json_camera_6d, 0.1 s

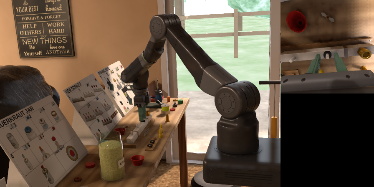R 12 121 1846, 7 97 23, 27 -24 93, 37. Base. Camera 1409, -7 -97 -23
{"arm": {"position": [0.012, 0.121, 1.846], "rotation": [-0.961, 0.005, 0.278, 0.269, -0.238, 0.933], "gripper": 0.037}, "base": [0.000, 0.000, 0.000]}

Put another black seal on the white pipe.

{"arm": {"position": [0.014, 0.103, 1.825], "rotation": [-0.961, 0.004, 0.277, 0.268, -0.238, 0.934], "gripper": 0.037}, "base": [0.000, 0.000, 0.000]}
